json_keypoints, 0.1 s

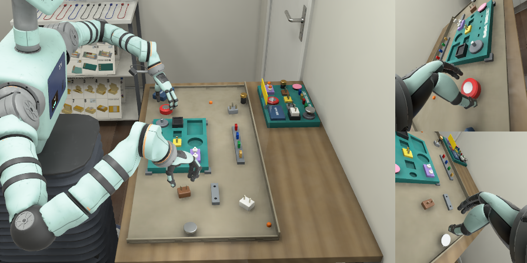R 482 -284 945, 0 0 -100, 86 52 0, 40, tips 12 13 104, 18 65 105, 4 65 105. L 409 245 847, 0 0 -100, -70 71 0, 63, tips 13 -1 105, 18 -77 105, 3 -77 105. Base. Camera 513 -1069 1670, 1 81 -59, 100 -2 -1
{"right": {"points": [482.2, -284.3, 1065.0, 456.5, -299.6, 945.0, 507.4, -268.8, 944.9], "thumb": [12.5, 13.0, 104.4], "index": [18.1, 64.9, 105.1], "middle": [3.9, 65.4, 105.5]}, "left": {"points": [409.2, 244.8, 967.2, 379.5, 274.8, 847.3, 438.3, 215.5, 847.1], "thumb": [12.8, -1.0, 104.6], "index": [18.2, -77.0, 105.0], "middle": [3.3, -77.1, 105.2]}, "base": [0.0, 0.0, 0.000]}

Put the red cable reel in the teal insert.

{"right": {"points": [482.2, -284.2, 1065.0, 456.6, -299.4, 945.0, 507.3, -268.8, 944.9], "thumb": [12.6, 13.0, 104.4], "index": [18.1, 64.5, 105.1], "middle": [3.9, 65.4, 105.4]}, "left": {"points": [410.2, 244.7, 962.8, 380.6, 274.7, 843.0, 439.2, 215.6, 842.6], "thumb": [12.9, -0.9, 104.6], "index": [18.2, -77.0, 104.9], "middle": [3.4, -76.7, 104.9]}, "base": [-0.1, 0.2, 0.000]}
